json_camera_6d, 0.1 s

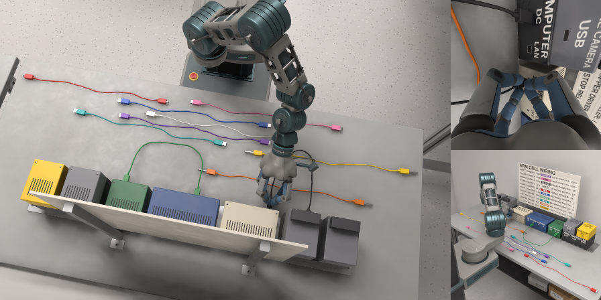R 136 152 1209, -14 90 41, -78 15 -61, 9, tips 0 -20 156, 9 0 151, 0 8 151, -19 0 156. Base. Camera 1248, 1 -34 -94
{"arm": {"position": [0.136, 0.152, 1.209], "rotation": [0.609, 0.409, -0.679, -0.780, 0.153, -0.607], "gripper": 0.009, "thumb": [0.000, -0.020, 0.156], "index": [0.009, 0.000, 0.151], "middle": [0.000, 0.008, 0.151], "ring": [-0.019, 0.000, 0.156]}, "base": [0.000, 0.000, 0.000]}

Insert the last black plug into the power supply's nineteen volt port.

{"arm": {"position": [0.135, 0.156, 1.207], "rotation": [0.608, 0.409, -0.680, -0.780, 0.152, -0.606], "gripper": 0.000, "thumb": [0.000, 0.004, 0.142], "index": [-0.014, 0.000, 0.134], "middle": [0.000, -0.014, 0.134], "ring": [0.015, 0.000, 0.131]}, "base": [0.000, 0.000, 0.000]}
